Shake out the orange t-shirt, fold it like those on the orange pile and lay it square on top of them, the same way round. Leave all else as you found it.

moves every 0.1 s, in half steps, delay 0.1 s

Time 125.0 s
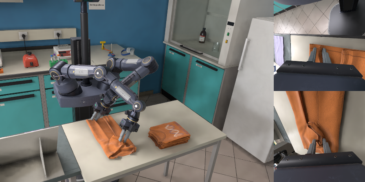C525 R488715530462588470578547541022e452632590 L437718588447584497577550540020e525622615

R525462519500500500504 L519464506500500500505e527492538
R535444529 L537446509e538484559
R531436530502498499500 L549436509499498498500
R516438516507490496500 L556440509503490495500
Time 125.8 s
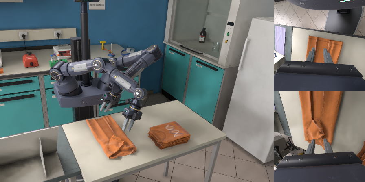C525 R491696532473593474571538559029e447615591 L455698591456590492572540556031e531604638

R445468467517470493505 L555466507509470482503e486448547
R438470465518470492500 L554466506509470482500e477448541
R440472463516470491503 L547470504510472484503
R443474462516470491500 L542472501510472484500
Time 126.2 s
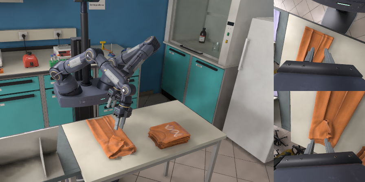C525 R480690525484597480558525577037e436601585 L467692592469594490562528573037e527593647

R448476462517470493500 L542474499509470482503
R458480467518472492500 L534480493509470482500
R464484472516470491504 L530484488510470484500
R472486478510470493500 L525484479508470491500
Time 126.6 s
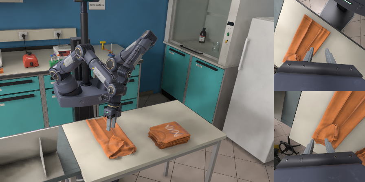C525 R472686519492599489544513589041e427596578 L474688590481598491550518585040e522587649

R479486480504468494500 L523484474504466494500
R484488484503468495500 L524486469501466497500e498500492
R486490483501468496500 L526488464502466499503
R487490485501470496500 L529492459503464501500
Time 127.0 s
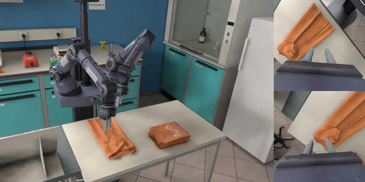C525 R467684514499600492522508597041e420594573 L479685584486599490528513595040e519584648

R487490487501470496503 L531492452502464499504
R488490489501468496500 L533488445502466499500
R488492489501468496504 L533488441502466499500
R490492489501468496500 L537488438500464500500
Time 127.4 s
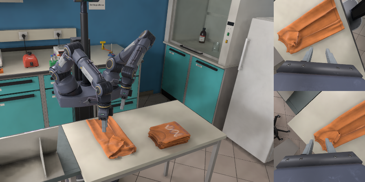C525 R465682511504600493496508600045e413593569 L487683572489599489499511599044e519586642

R491494486501468496500 L538490435500464500500e501520464
R496494487501468496500 L540490430502464499505e503526457
R496496489501468496500 L541494426502466499503e500530449
R498496492501468496500 L542494423502466499500e495530447
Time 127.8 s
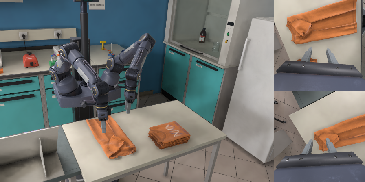C525 R464681508508599494476508597045e410593566 L494681559491599488477510597049e519590636

R498494494501470496506 L541496424502466499500e491532446
R499494496501474496500 L533498435499470498500e490530451
R499496498501482496500 L524500452499480498500
R498498501499490498500 L513498477500490500500
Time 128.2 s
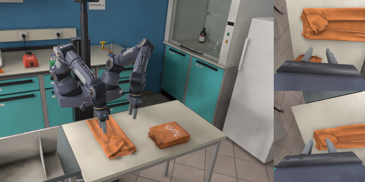C525 R464681507513599497456508590045e407595563 L502681543495599488455509589047e517597624

R498498501500498500506
R499498503500500500497 L500498500
hold
hold
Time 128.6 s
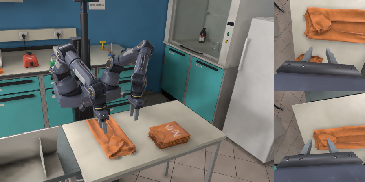C525 R464681507513599497455508589051e406595563 L503681541494599488453508588047e517598623

hold
hold
L499498503
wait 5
R499498503
hold
hold
L499498503499508498500
R500500500 L500498500499516498500
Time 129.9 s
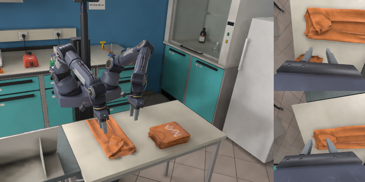C525 R464681507513599497455508589048e406595563 L503681541494599488454508588047e517598623

L502498499497526497500
R502502499 L501500497497534497500
R502504499 L501500497497538497500
R502506499502500499500 L503500497499538496500
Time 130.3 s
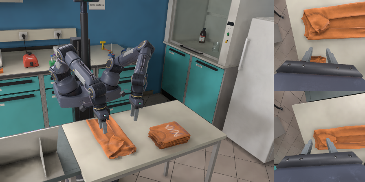C525 R464681506513599497455508589048e407595563 L504681541494599487470511595047e517598623

R502506499 L503502497499538496500
R502504499 L501502496497538497500
R502504499 L501502496497538497500e511518494
R502504499 L501502497498538494500
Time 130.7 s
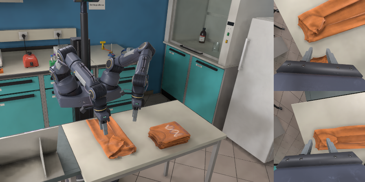C525 R465682506513599498455507589048e408597561 L504681540493599487501513599047e519602622

R502506499 L503502497498536494500
R502506499502500499503 L503502495497536497500
R502506499 L503502495497538497500
R502506499 L501504496497538497500
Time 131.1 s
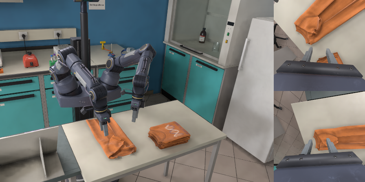C525 R466684505513599499455507589048e408598561 L505682539493599488525514596047e520603621

R502506499500500500496 L501506497499538496500e508524493
R502506499 L503506497499538496500
R503508501 L504506494499536496500
R503508501502500499506 L503504495497538497500
